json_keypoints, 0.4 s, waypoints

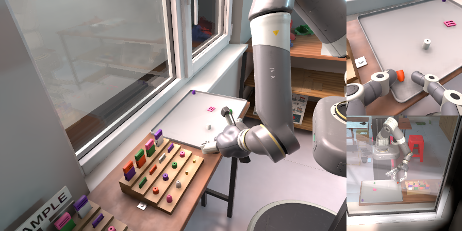R 447 117 33, 66 -46 -60, -57 -82 0, 23, tips 0 -24 176, 30 123 159, 0 22 178, -30 125 157. Camera 271 692 552, 40 -72 -56, -90 -44 -8
{"arm": {"points": [368.5, 172.5, 104.5, 459.6, 135.1, 32.6, 434.7, 99.7, 32.5], "thumb": [0.0, -24.3, 175.9], "index": [30.3, 122.7, 158.8], "middle": [0.0, 22.2, 178.5], "ring": [-30.3, 124.5, 157.1]}}

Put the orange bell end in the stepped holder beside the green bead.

{"arm": {"points": [370.1, 161.6, 96.7, 459.2, 120.0, 24.5, 431.8, 85.7, 23.7], "thumb": [0.0, -25.1, 176.0], "index": [30.3, 125.1, 157.2], "middle": [0.0, 22.3, 178.4], "ring": [-30.3, 124.5, 157.2]}}
